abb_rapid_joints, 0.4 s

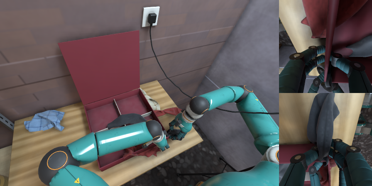R joints 106 59 -58 129 92 -85 -86, 394 -48 798, 0 24 -97, -100 1 0, 0, tips 0 -6 146, 12 6 147, -12 6 149. L joints 120 63 -84 130 90 -56 -86, 388 8 769, -1 -41 -91, 100 -2 0, 0, tips 0 9 144, 12 -6 146, -12 -6 145. Torso joints 296. Base. Camera 224 278 1447, 56 -34 -75, -43 -90 8
T_ROB_R: MoveAbsJ [105.5,59.3,-58.0,129.2,91.8,-85.2,-85.8], vmax, fine, tool0;
T_ROB_R: g_MoveTo 0.0;
T_ROB_R: Set_thumb [0.0,-5.9,146.3];
T_ROB_R: Set_index [11.5,6.5,147.2];
T_ROB_R: Set_middle [-11.5,6.0,148.5];
T_ROB_L: MoveAbsJ [120.0,63.0,-84.1,130.4,89.7,-55.8,-86.5], vmax, fine, tool0;
T_ROB_L: g_MoveTo 0.0;
T_ROB_L: Set_thumb [0.0,8.8,143.6];
T_ROB_L: Set_index [11.5,-5.9,145.7];
T_ROB_L: Set_middle [-11.5,-5.7,145.5];
Set_torso [296.2];
Set_base [0.0,0.0,0.0];

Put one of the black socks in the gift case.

T_ROB_R: MoveAbsJ [106.7,59.6,-56.9,129.0,93.5,-85.9,-85.7], vmax, fine, tool0;
T_ROB_R: Set_thumb [0.0,28.9,121.4];
T_ROB_R: Set_index [11.5,-21.3,131.3];
T_ROB_R: Set_middle [-11.5,-25.0,129.5];
T_ROB_L: MoveAbsJ [119.8,63.0,-84.3,130.5,89.4,-55.8,-86.4], vmax, fine, tool0;
T_ROB_L: Set_thumb [0.0,-18.0,126.7];
T_ROB_L: Set_index [11.5,18.0,131.8];
T_ROB_L: Set_middle [-11.5,18.0,131.6];
